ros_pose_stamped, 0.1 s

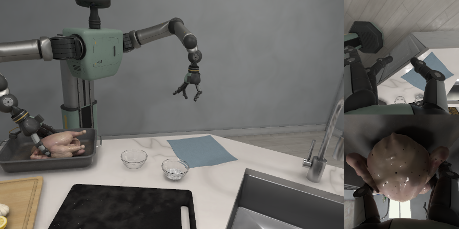R 274 -496 54, 43 39 -82, -69 73 -1, 99, tips 0 -63 147, 23 82 144, 0 54 150, -23 79 145. L 596 183 174, 0 1 -100, 100 -4 0, 40, tips 0 30 145, 23 -98 133, 0 -28 147, -23 -98 133. Camera 1136 -1055 593, -43 82 -37, 87 49 7
right_pose: {position: {x: 0.2745, y: -0.4958, z: 0.0539}, orientation: {x: -0.354, y: 0.885, z: 0.105, w: 0.284}}
right_gripper: {position: 0.0989}
right_thumb: {thumb_x: 0.0000, thumb_y: -0.0627, thumb_z: 0.1472}
right_index: {index_x: 0.0230, index_y: 0.0817, index_z: 0.1436}
right_middle: {middle_x: 0.0000, middle_y: 0.0539, middle_z: 0.1496}
right_ring: {ring_x: -0.0230, ring_y: 0.0791, ring_z: 0.1446}
left_pose: {position: {x: 0.5962, y: 0.1830, z: 0.1740}, orientation: {x: -0.722, y: -0.691, z: -0.003, w: 0.002}}
left_gripper: {position: 0.0396}
left_thumb: {thumb_x: 0.0000, thumb_y: 0.0298, thumb_z: 0.1449}
left_index: {index_x: 0.0230, index_y: -0.0978, index_z: 0.1333}
left_middle: {middle_x: 0.0000, middle_y: -0.0276, middle_z: 0.1467}
left_ring: {ring_x: -0.0230, ring_y: -0.0978, ring_z: 0.1333}

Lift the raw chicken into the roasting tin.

right_pose: {position: {x: 0.2742, y: -0.4952, z: 0.0538}, orientation: {x: -0.355, y: 0.884, z: 0.105, w: 0.285}}
right_gripper: {position: 0.0840}
right_thumb: {thumb_x: 0.0000, thumb_y: -0.0306, thumb_z: 0.1482}
right_index: {index_x: 0.0230, index_y: 0.0793, index_z: 0.1447}
right_middle: {middle_x: 0.0000, middle_y: 0.0082, middle_z: 0.1436}
right_ring: {ring_x: -0.0230, ring_y: 0.0773, ring_z: 0.1454}
left_pose: {position: {x: 0.5960, y: 0.1835, z: 0.1741}, orientation: {x: -0.722, y: -0.691, z: -0.003, w: 0.001}}
left_gripper: {position: 0.0397}
left_thumb: {thumb_x: 0.0000, thumb_y: 0.0290, thumb_z: 0.1448}
left_index: {index_x: 0.0230, index_y: -0.1039, index_z: 0.1273}
left_middle: {middle_x: 0.0000, middle_y: -0.0275, middle_z: 0.1469}
left_ring: {ring_x: -0.0230, ring_y: -0.1039, ring_z: 0.1273}
